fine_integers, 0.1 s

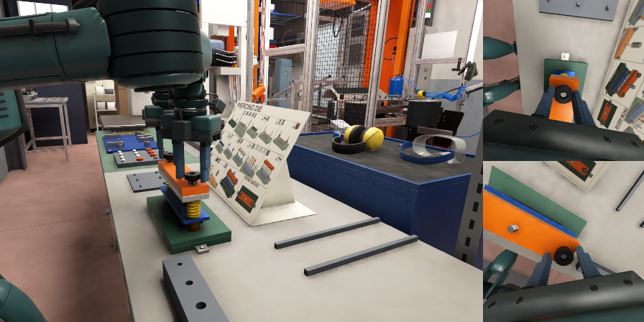R 444 -97 148, 0 0 -100, 66 -75 0, 46. L 447 92 151, 0 -1 -100, 99 -14 0, 32. Base. Camera 258 -681 337, 44 86 -25, 89 -45 1
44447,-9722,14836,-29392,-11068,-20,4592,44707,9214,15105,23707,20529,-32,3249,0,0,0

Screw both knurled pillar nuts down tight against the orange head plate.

44454,-9722,14841,-29393,-11068,-24,1892,44708,9205,15105,23703,20521,-28,1998,-4,0,1
